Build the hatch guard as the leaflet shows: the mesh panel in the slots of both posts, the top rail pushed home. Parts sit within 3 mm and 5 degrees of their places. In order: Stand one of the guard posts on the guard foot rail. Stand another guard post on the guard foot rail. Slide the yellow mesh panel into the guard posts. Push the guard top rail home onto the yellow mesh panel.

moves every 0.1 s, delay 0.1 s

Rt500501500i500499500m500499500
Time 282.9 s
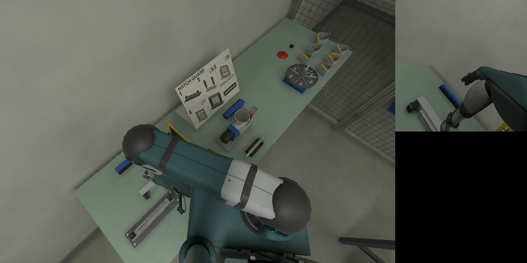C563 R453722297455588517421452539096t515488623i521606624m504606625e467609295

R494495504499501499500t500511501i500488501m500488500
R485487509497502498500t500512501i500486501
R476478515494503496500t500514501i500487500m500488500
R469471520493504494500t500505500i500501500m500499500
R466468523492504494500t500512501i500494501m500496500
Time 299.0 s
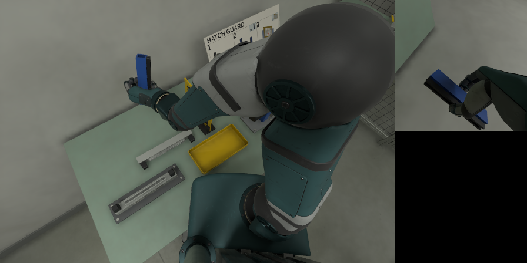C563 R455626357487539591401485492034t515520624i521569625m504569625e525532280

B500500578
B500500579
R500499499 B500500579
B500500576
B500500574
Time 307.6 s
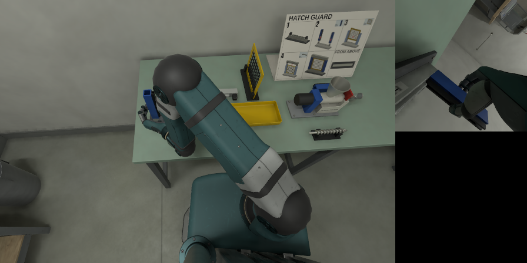C563 R453670363485506599401501485035t514518624i521569625m504569625e490574314

Rt500491500i500513500m500512500
R501498498t501482499i500520499m500519500
R502494489500499500500t501489500i500516500
R503487480500497500500t501495500i500508500
R503476478500497500500t500501500
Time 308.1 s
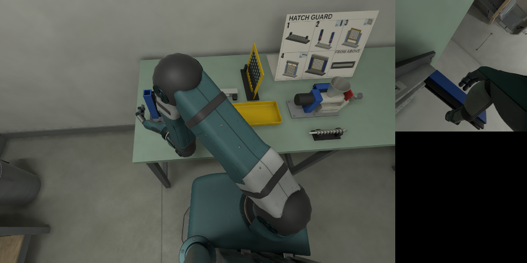C563 R453669360485507599401501484069t515503624i521588625m504587625e491572313

R503467482500497500500
R502458491
R501451500500500500500
R502450509496502501500
R505455516492504503500
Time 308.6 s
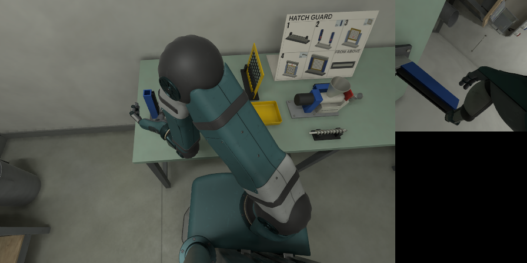C563 R454649353481507598402501481070t515504624i521590626m504589625e499553302

R508468524488506504500
R511480529486508504500
R513486530485509505500
R515486529485510505500
R518485527485510505500
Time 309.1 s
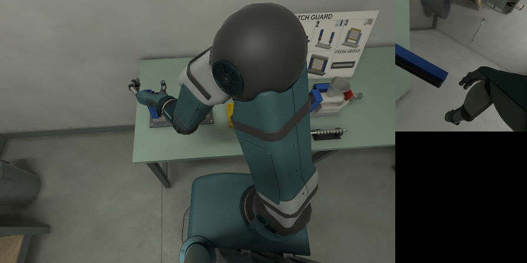C563 R459634366492527596401491494070t515504624i521590626m504589625e517538291

R519484525486510506500
R520482524486511506500
R522481522486511506500
R524479519487511506500
R525478517487511507500
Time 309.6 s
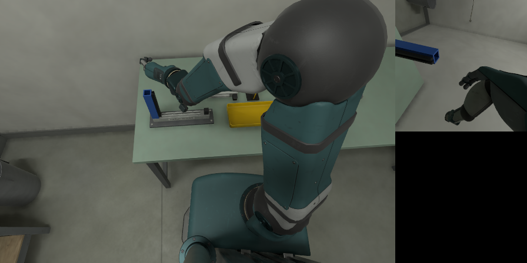C563 R470626379505552585403482517070t515504624i521590626m504589625e528532285

R526478515488512507500
R527478513488512507500
R529477510488512507500
R529477508488512507500
R529476506489512507500
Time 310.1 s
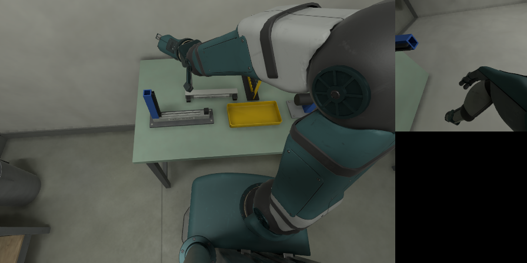C563 R484615385514572569413476542070t515504624i521590626m504589625e536529276

R530475504489512507500
R530474501489513507500
R529478499490513507500
R525494499492511506500
R520510500494509504500
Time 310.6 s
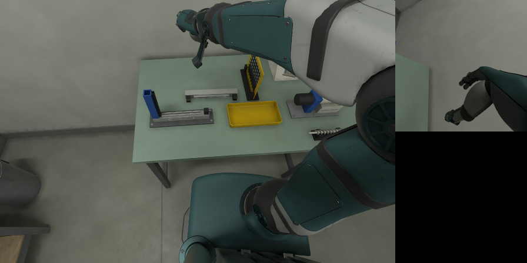C563 R499603385516586549429476566070t515504624i521590626m504589625e542527267

R512518500497505502500
R506517499
R502511498
R500505500500500500500
R500502500
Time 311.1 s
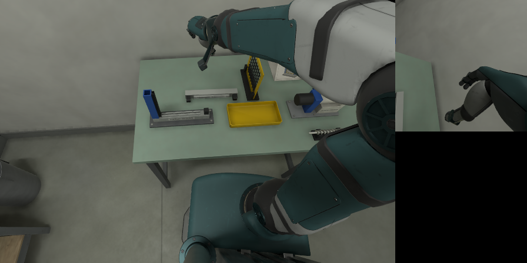C563 R505609384516589543436477573070t515504624i521590626m504589625e542527268

hold
hold
hold
B499500495
B497500485
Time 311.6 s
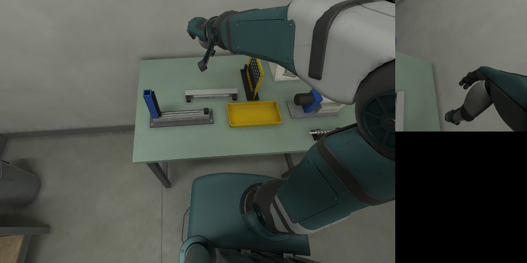C563 R504610384516589542436477573070t515504624i521590626m504589625e542527269

B495500474
R501500500 B494500464
B492500454
R501500501 B490500445
B489501438
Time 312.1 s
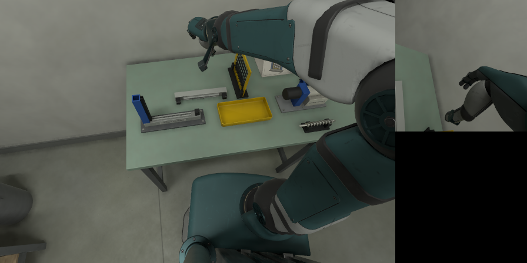C563 R505610384516589542436477573070t515504624i521590626m504589625e542527269

B488501432
R501500500 B487501428
B486501424
R501499500500500500500 B486501421
B486501420
